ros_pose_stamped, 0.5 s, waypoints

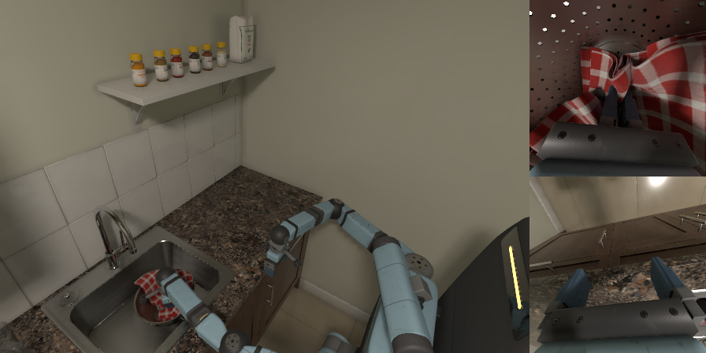R 537 -69 965, 0 0 -100, 0 100 0, 94. L 861 235 797, 0 0 -100, 77 -64 0, 7. Camera 200 655 1921, 42 -72 -54, -84 -53 6
right_pose: {position: {x: 0.5371, y: -0.0691, z: 0.9651}, orientation: {x: 0.000, y: -1.000, z: 0.000, w: 0.000}}
right_gripper: {position: 0.0940}
left_pose: {position: {x: 0.8612, y: 0.2353, z: 0.7967}, orientation: {x: 0.907, y: 0.422, z: -0.001, w: 0.001}}
left_gripper: {position: 0.0071}

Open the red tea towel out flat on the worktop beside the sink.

right_pose: {position: {x: 0.5368, y: -0.0692, z: 0.9653}, orientation: {x: 0.000, y: -1.000, z: -0.001, w: 0.000}}
left_pose: {position: {x: 0.8525, y: 0.1924, z: 0.9113}, orientation: {x: 0.882, y: 0.470, z: 0.002, w: 0.001}}
left_gripper: {position: 0.0042}
